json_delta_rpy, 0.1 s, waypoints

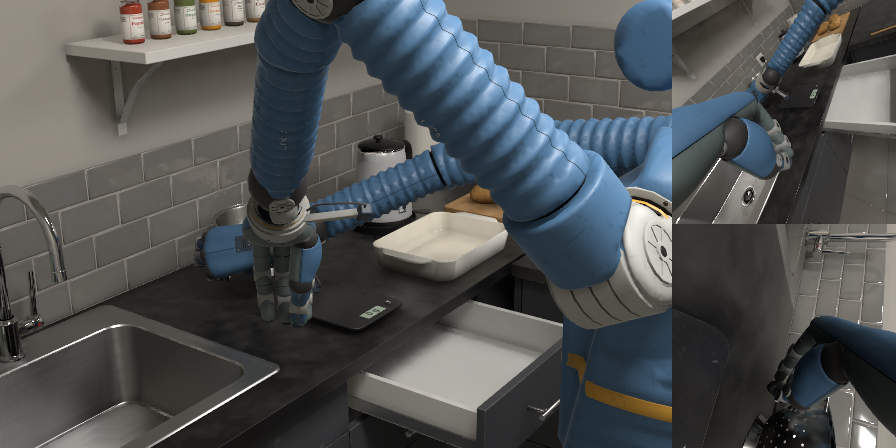R 1077 -134 941, 68 -53 -50, 62 79 0, 5, tips 26 57 198, 37 87 200, 7 89 200, -22 90 193. L 579 200 1092, 4 -5 -100, -69 72 -7, 0, tips 26 -70 196, 37 -87 200, 8 -82 198, -22 -85 194. Camera -345 1253 1727, 59 -74 -33, -79 -62 -3

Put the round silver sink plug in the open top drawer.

{"right": {"position": {"x": -0.1, "y": -2.1, "z": 0.3}, "grip": 0.00, "thumb": {"thumb_x": 2.0, "thumb_y": 20.2, "thumb_z": -5.8}, "index": {"index_x": -0.9, "index_y": -6.8, "index_z": -3.4}, "middle": {"middle_x": -0.1, "middle_y": -3.7, "middle_z": -2.3}, "ring": {"ring_x": 0.0, "ring_y": -7.1, "ring_z": 0.0}}, "left": {"position": {"x": 0.1, "y": 0.0, "z": 0.1}, "rotation": {"roll": 0.3, "pitch": 0.0, "yaw": 0.7}, "thumb": {"thumb_x": 3.4, "thumb_y": -24.0, "thumb_z": -9.4}, "index": {"index_x": -0.9, "index_y": 16.9, "index_z": -6.8}, "middle": {"middle_x": 0.3, "middle_y": 4.7, "middle_z": -2.2}, "ring": {"ring_x": 0.0, "ring_y": 0.1, "ring_z": 0.0}}}
